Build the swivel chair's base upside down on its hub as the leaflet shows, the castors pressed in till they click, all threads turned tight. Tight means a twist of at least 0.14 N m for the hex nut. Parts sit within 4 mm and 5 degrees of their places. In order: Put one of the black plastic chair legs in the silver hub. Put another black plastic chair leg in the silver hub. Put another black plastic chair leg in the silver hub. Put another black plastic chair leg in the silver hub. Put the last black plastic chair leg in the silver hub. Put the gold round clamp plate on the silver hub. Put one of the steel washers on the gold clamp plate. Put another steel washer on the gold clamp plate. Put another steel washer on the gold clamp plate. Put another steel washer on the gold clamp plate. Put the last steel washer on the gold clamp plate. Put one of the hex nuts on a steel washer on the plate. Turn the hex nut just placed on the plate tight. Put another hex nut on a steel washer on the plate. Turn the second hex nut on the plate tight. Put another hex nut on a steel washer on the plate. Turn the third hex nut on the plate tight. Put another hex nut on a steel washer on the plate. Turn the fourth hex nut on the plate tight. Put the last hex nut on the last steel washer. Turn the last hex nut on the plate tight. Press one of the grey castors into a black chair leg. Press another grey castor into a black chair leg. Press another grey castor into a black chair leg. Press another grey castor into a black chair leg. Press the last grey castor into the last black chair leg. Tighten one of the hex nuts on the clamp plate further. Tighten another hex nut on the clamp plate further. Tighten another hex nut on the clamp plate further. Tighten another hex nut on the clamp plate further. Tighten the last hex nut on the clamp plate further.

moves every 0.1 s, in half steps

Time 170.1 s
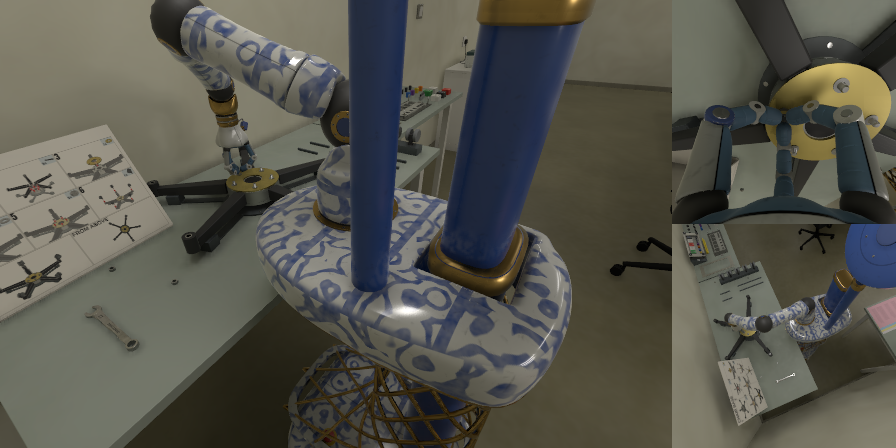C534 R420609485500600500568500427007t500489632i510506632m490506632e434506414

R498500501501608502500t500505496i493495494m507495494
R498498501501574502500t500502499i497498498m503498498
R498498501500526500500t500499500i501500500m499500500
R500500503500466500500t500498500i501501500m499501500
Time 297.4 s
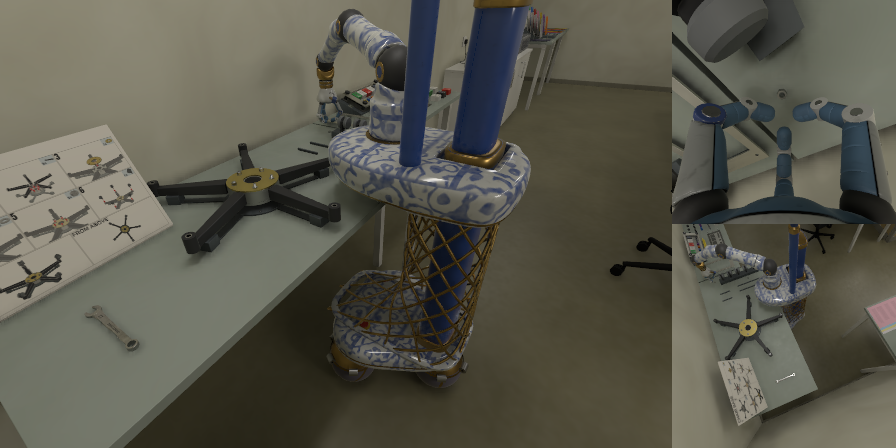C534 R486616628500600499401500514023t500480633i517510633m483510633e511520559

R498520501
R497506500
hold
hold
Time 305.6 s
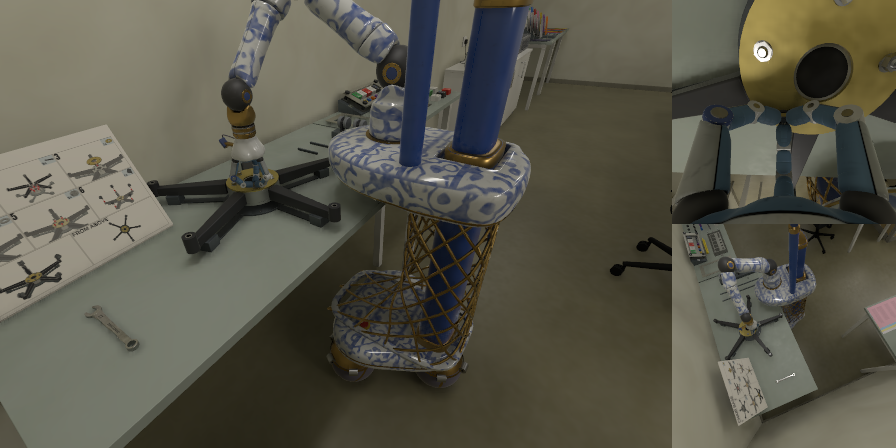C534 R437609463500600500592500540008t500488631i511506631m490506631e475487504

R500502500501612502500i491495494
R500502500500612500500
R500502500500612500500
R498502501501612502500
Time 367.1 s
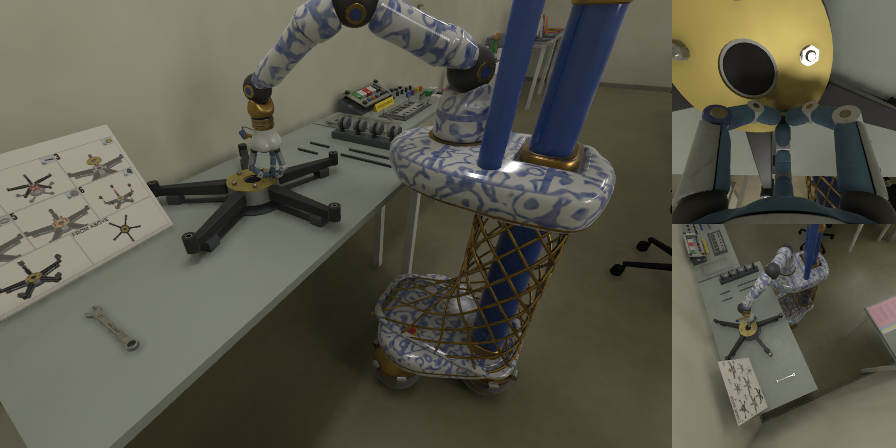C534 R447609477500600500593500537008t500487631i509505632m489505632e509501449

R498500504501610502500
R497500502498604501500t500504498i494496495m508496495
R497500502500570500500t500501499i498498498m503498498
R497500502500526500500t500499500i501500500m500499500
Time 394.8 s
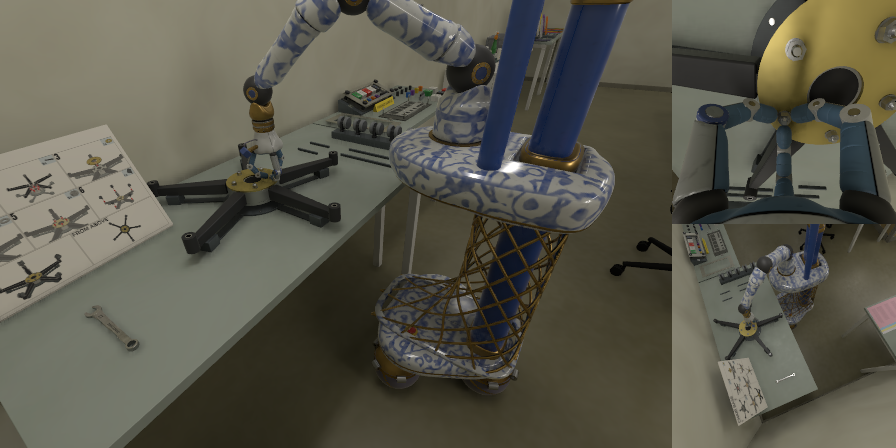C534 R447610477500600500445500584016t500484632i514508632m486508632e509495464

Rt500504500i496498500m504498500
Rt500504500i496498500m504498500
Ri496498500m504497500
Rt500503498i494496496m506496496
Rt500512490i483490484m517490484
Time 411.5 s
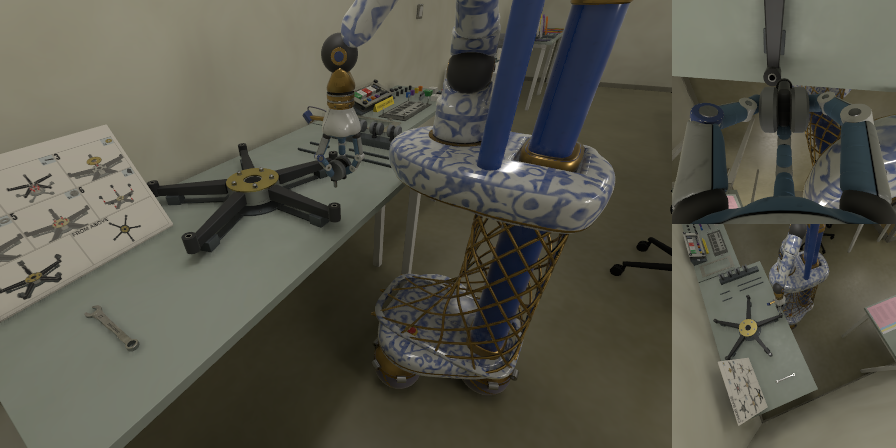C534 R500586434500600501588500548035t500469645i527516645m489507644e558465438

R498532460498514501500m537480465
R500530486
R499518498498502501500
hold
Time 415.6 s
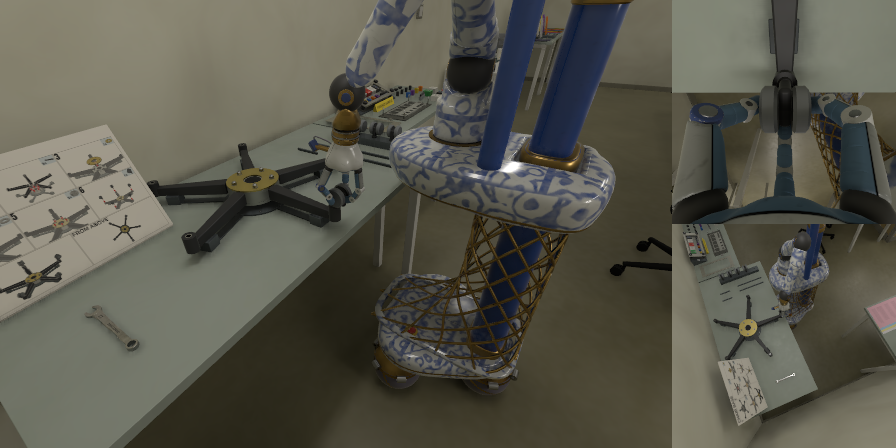C534 R500602429495600504590503543032t500470644i526518644m491506642e552474427

R498494504
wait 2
R497498502t500519493i476484488m520488485
R495500503t500501500i499500500m501500500
Rt500499500i501500500m499500500
Rt500499500i501500500
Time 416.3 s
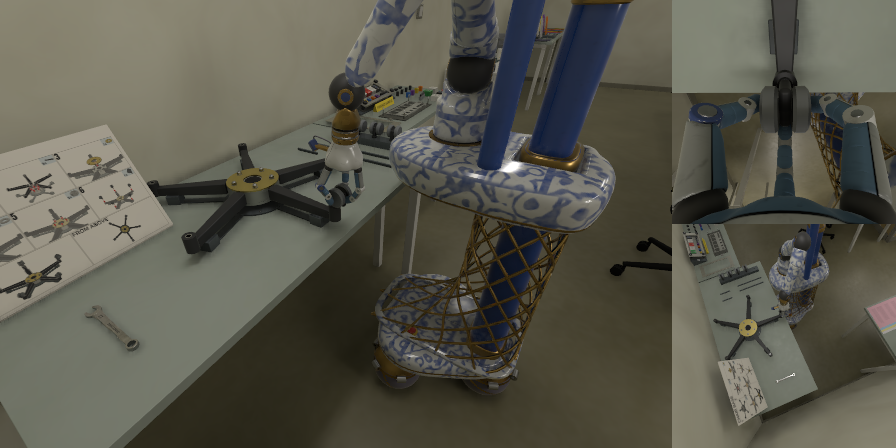C534 R500602429495600504590503543037t500467645i528520645m489508643e552474427

R493496507499502498500t500499499i501500499m500500499
R488490511497502495500t500498500i502500500m499500500
R486486512497500495500t500490501i509503501m488506502
R486484512497500495500t500487501i509502501m480510501
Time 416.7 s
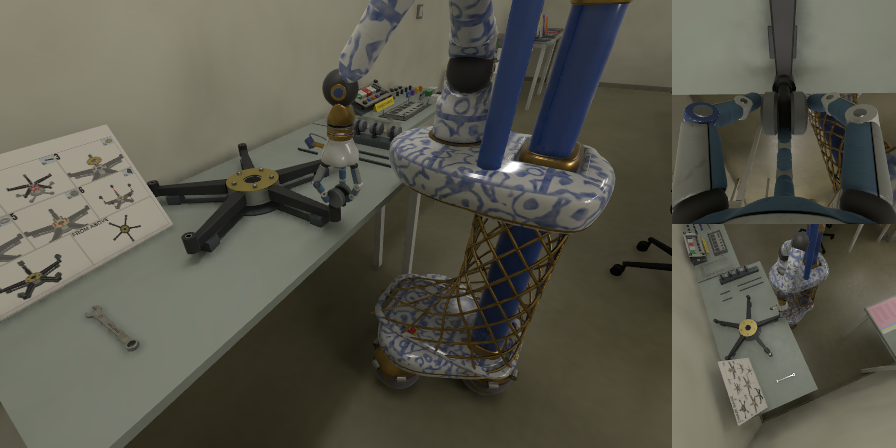C534 R498600431498600502591501542052t500461645i532521646m479513645e550473428

R486484512497500495500t500490501i506501501m478512500
R487486509497500495500t500498501i502499501m484509501
R492490506t500503501i500499501m495503501
R498496501t500505501m501499501
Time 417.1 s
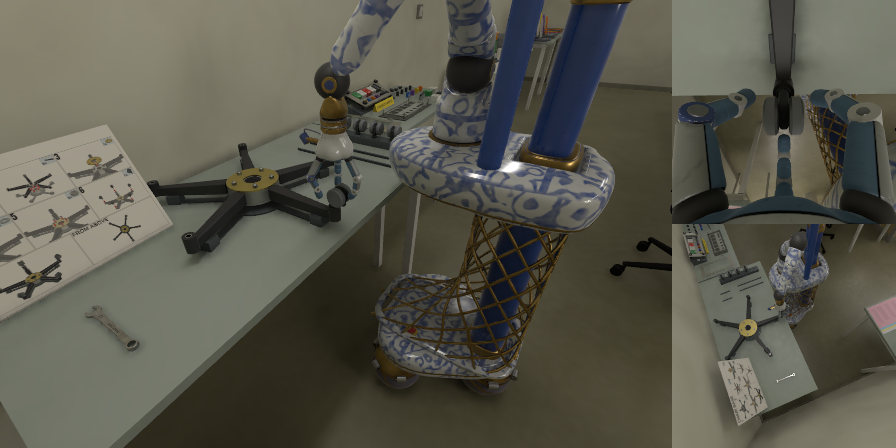C534 R496598433500600500591500542070t500457646i536521647m462522646e549473431

hold
Rm502499500
R500496500
R500482500
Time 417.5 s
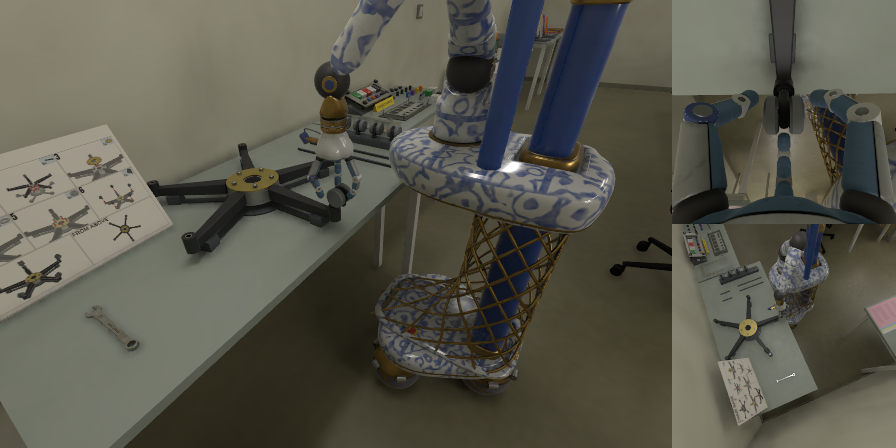C534 R496597433500600500591500542066t500459647i536521647m464521646e549472431

R501464504500498500500
R504454529499490498500
R505452558499480498500
R505464587502474499500
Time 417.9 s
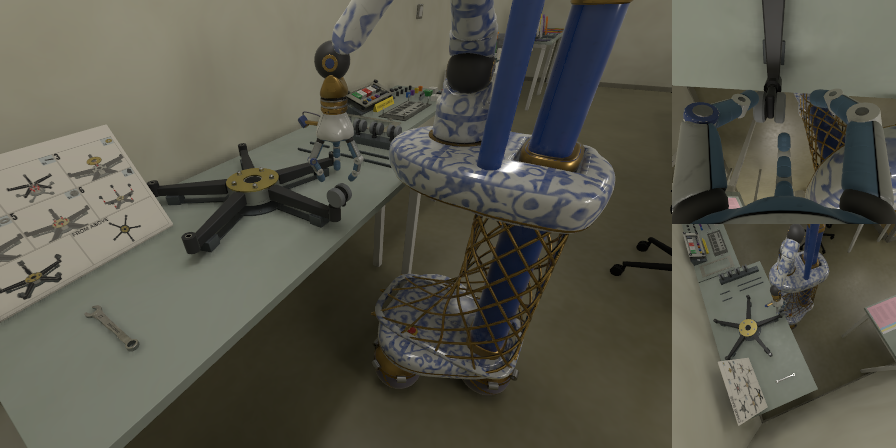C534 R496589438501600499587500549066t500459647i536521647m464521646e553467437

R506478601502472499500
R508490607500470500500
R507496610500470500500
R507500610502470499500
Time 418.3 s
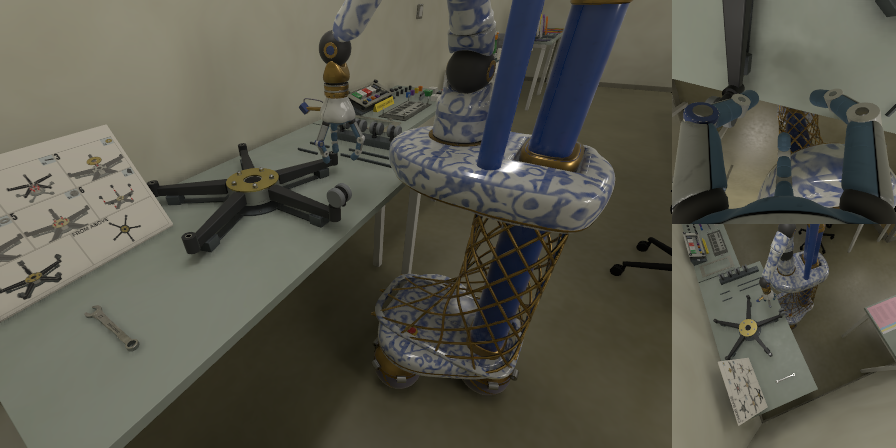C534 R498586464501600499573500568066t500459647i536521647m464521646e551462450

R506500609503470500500
R506502609503470500500
R509502609500470500500
R510500611500470500500
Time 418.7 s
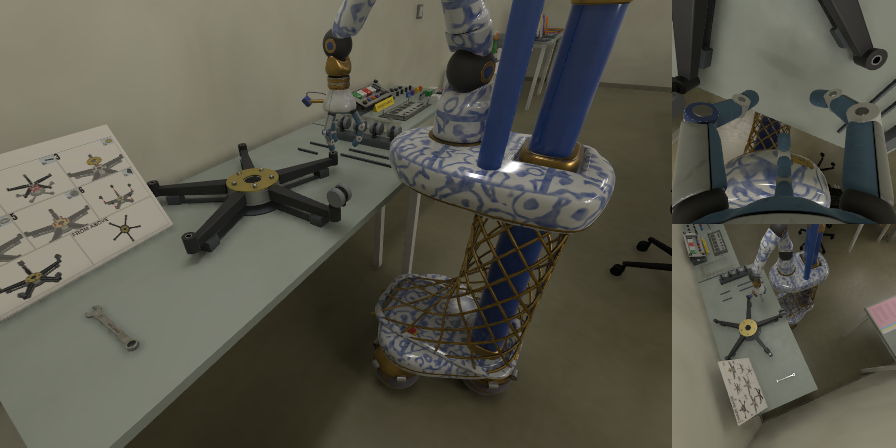C534 R499586487501600499557501582066t500459647i536521647m464521646e547462461

R514500610502470499500
R519502609503470500500
R522502607503470500500
R526500606503470500500
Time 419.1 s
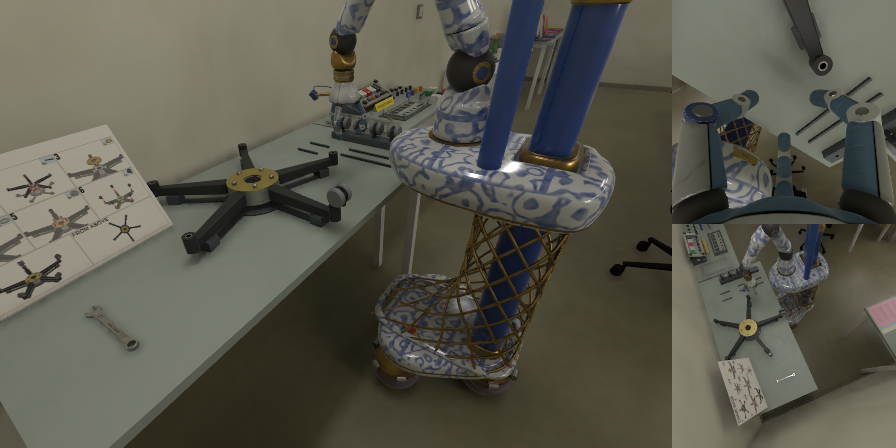C534 R504586510500600500537500593066t500459647i536521647m464521646e544462471

R530500604500470500500
R533502604500470500500
R535502605502470499500
R540500601503470500500
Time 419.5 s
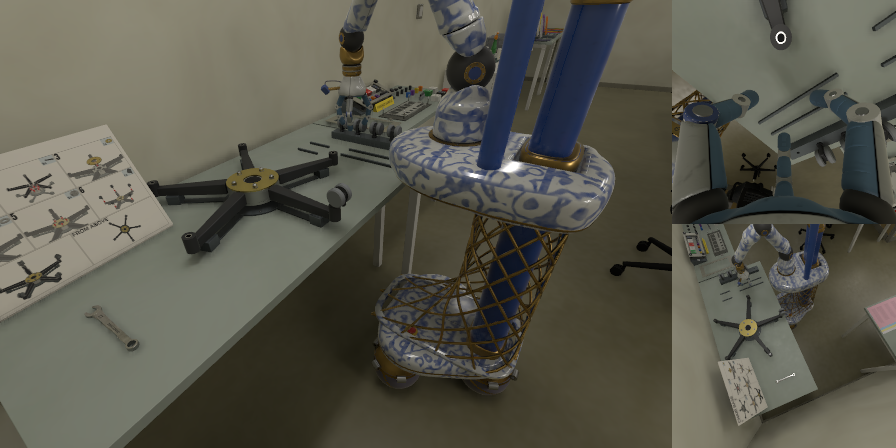C534 R510587529501600499519501598066t500459647i536521647m464521646e541464483

R545500598503470500500
R550500597502470499500e497514554
R551500599502470499500e496516557
R551502599500470500500e501518560
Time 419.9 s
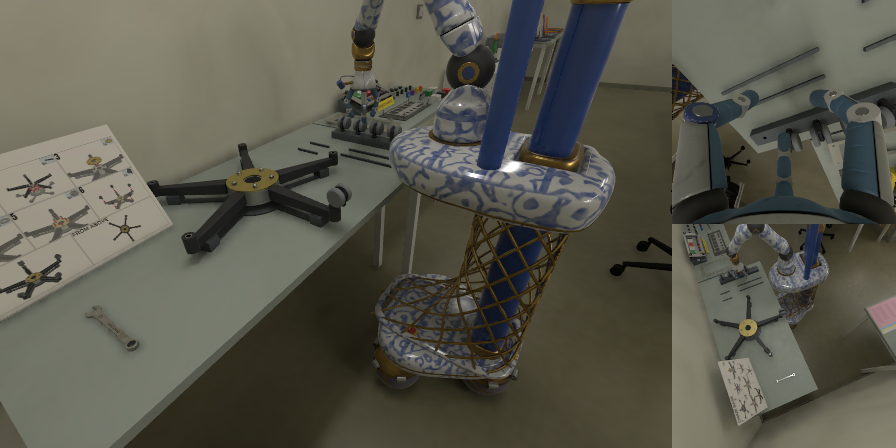C534 R521587553501600499495501600066t500459647i536521647m464521646e541467495

R552502598500470500500
R551504596502470499500
R551506596503470500500
R550512595503470500500
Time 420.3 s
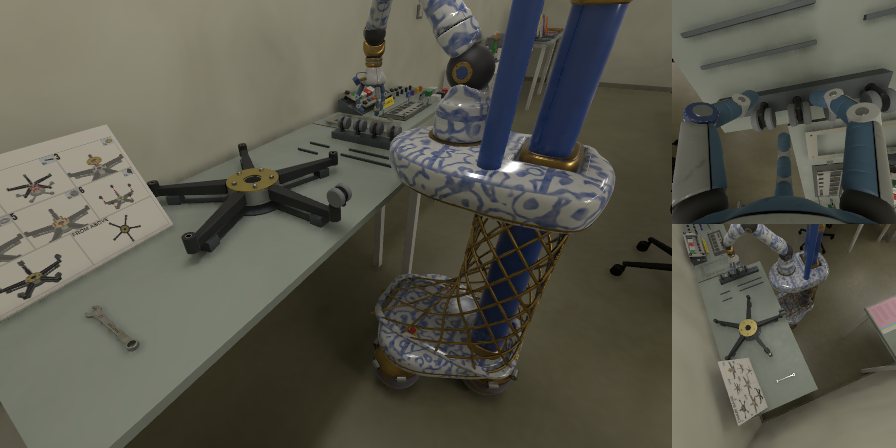C534 R532588573500600499473501596066t500459647i536521647m464521646e543472510

R549522593502472499500
R538536571500476500500
R525546549500480500500
R512544524
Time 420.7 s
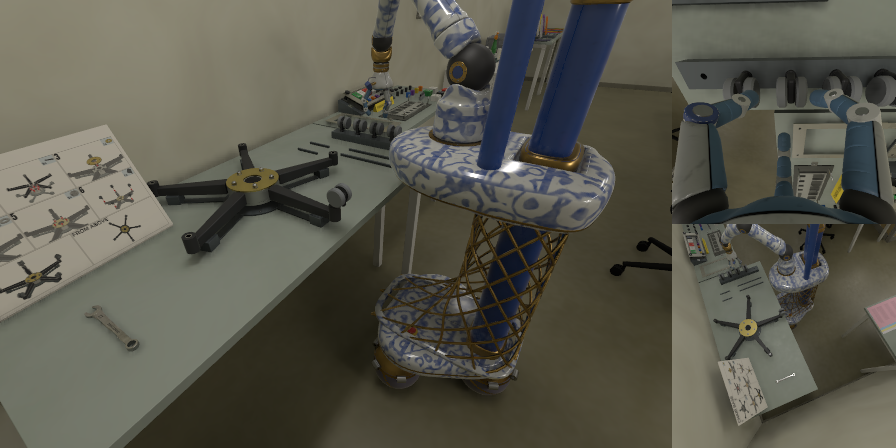C534 R539596587501600499457501590066t500459647i536521647m464521646e545480523

R503536508503496500500
R499520498
hold
hold
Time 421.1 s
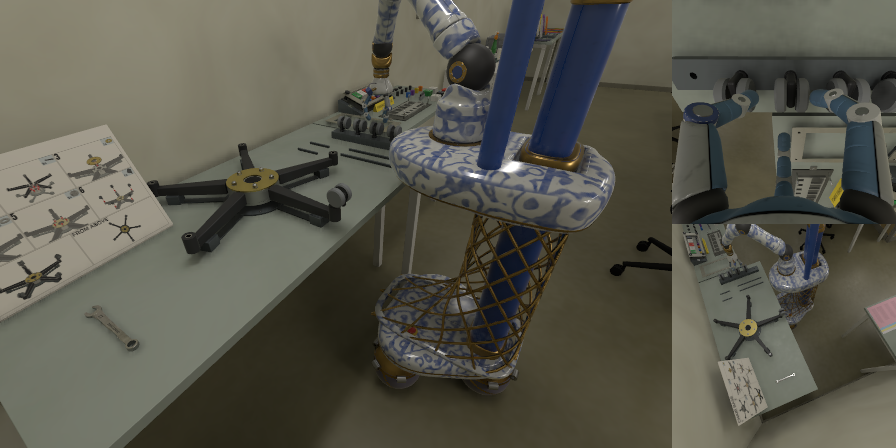C534 R539600587500600500457500590066t500459647i536521647m464521646e545483526

hold
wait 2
R495512503
R492526506
R490542507
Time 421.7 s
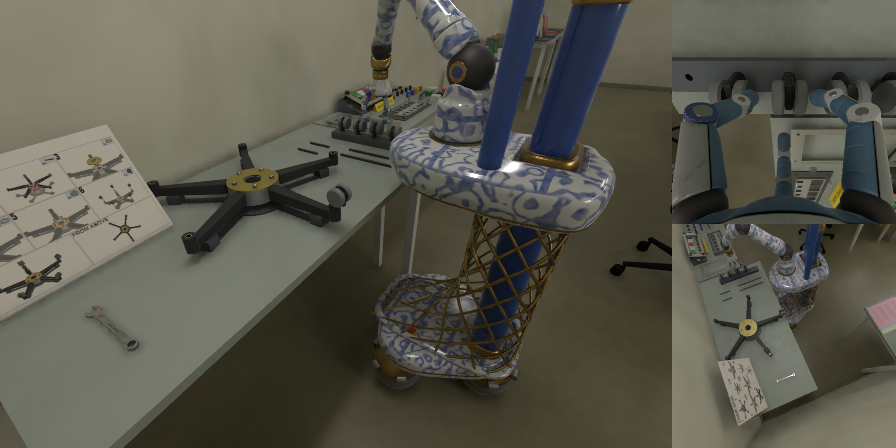C534 R538602587500600500457500590066t500459647i536521647m464521646e544484527

R492548506t500503500i497498500m502499500
R495542503t500504499i495497499m505497499
R498528501t500515496i482489494m518489495
R500514500t500501500i498499500m501499500
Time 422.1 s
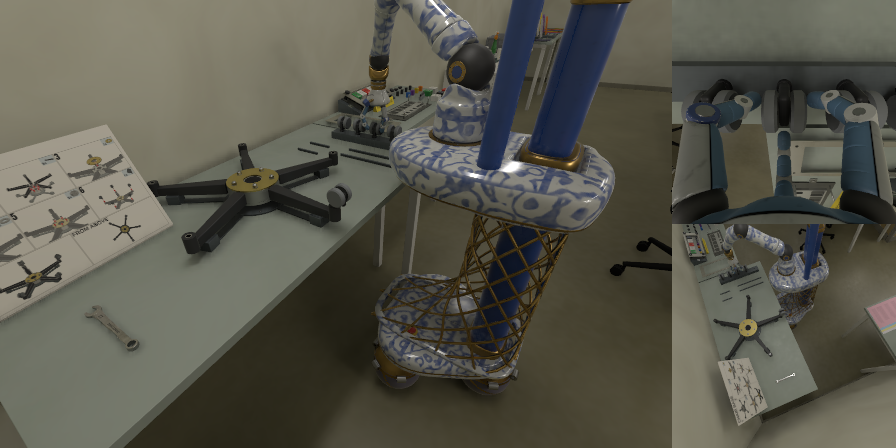C534 R537611588500600500457500590052t500465646i529517645m470517645e542490531

Rm497501501
Ri505502502
Ri502500501m502499501
hold
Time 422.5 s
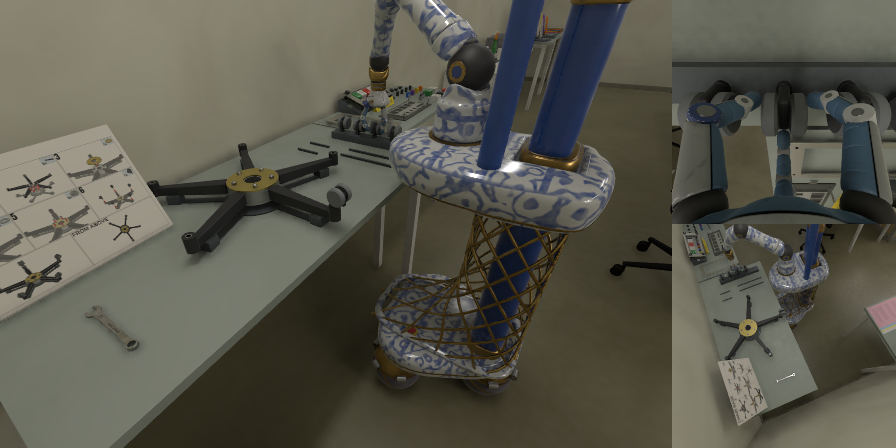C534 R537612588500600500457500590057t500463647i532519647m469518646e542490531

hold
Rm504498500
Rm504498500
Rm504498500
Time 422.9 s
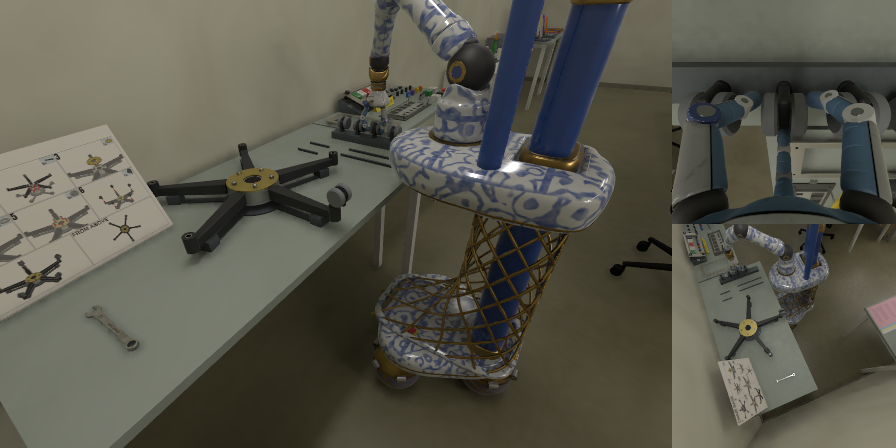C534 R537612588500600500457500590053t500463647i532518647m474515646e542490531

Rm504498500
Rm504498500
Rm504498500
Rm504498500
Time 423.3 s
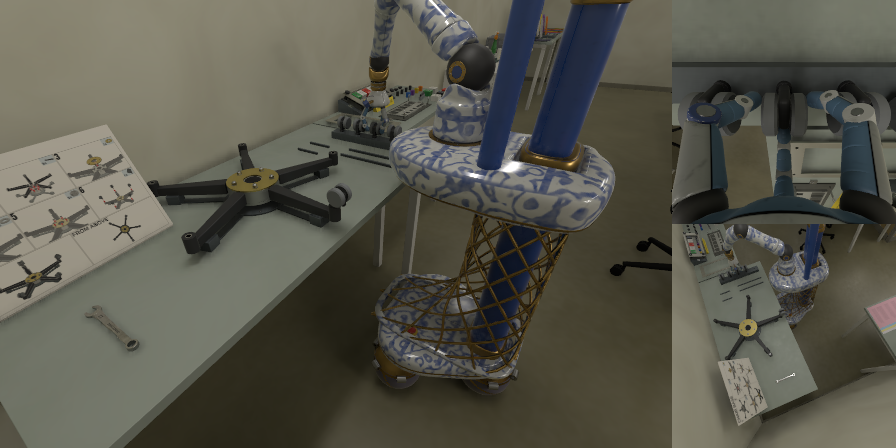C534 R537611588500600500457500590050t500463647i532518647m478513647e542490531

Rm504498500
Rm504497500
Rm504497500
Rm504497500
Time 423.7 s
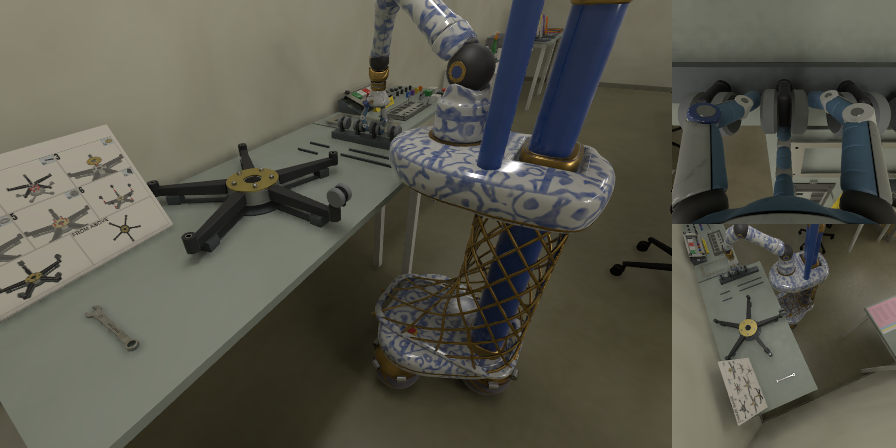C534 R537611588500600500457500590046t500463647i532518647m483510647e542490531

Rm505498500
Rt500516495i480489492m518490489
Rt500531487i462478478m534481472
Rt500540478i454473463m541477455
